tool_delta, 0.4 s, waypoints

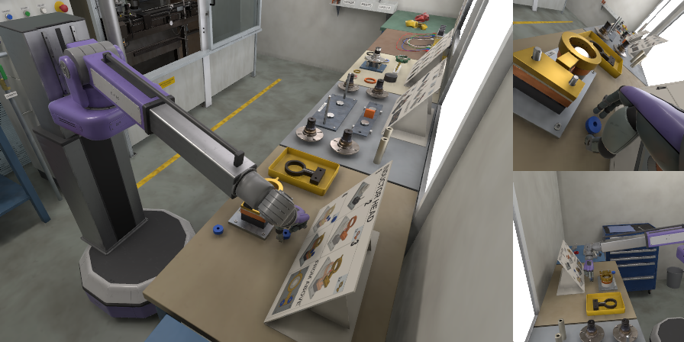R 116 709 606, 0 100 0, 55 0 84, 41, tips 15 20 122, 24 75 123, 6 76 123, -8 31 79, -18 32 70. Camera 1594, 3 62 78, 100 -4 0

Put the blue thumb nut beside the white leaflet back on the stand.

R500500506500500500498t500502500i500499500m500498500r500500500l500501500
